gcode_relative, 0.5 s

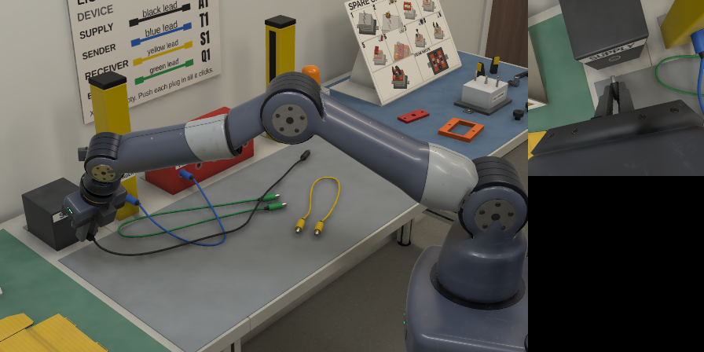R 796 47 853, 40 -21 -89, -48 -88 -1, 14. Base. Camera 147 1142 1660, 23 -84 -49, -97 -25 -1

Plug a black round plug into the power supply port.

G91 G1 X2.2 Y-12.1 Z-0.3 A0.0 B0.0 C0.0 S0.3
